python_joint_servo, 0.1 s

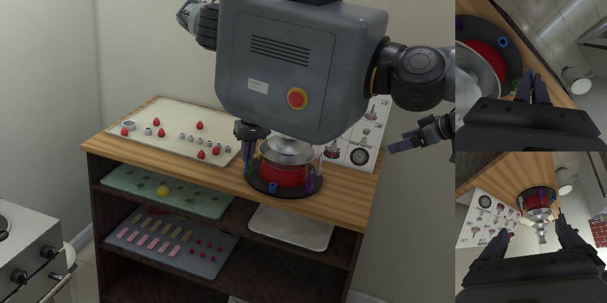R joints -52 116 18 126 -9 21 60, 376 -182 269, 7 76 -64, -100 9 0, 94. L joints 80 53 -122 139 -65 -33 -138, 222 231 126, 0 0 -100, -78 62 0, 11. Torso joints 606. Base. Camera -896 -429 861, 73 48 -49, 58 -81 7
right.servo_j([-0.911, 2.029, 0.319, 2.199, -0.152, 0.369, 1.048])
right.gripper.move(0.094)
left.servo_j([1.402, 0.919, -2.135, 2.425, -1.142, -0.579, -2.409])
left.gripper.move(0.011)
torso.move(0.606)
base.move(0.000, 0.000, 0.000)

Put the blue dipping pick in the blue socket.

left.servo_j([1.394, 0.820, -2.121, 2.411, -1.166, -0.574, -2.460])
left.gripper.move(0.000)
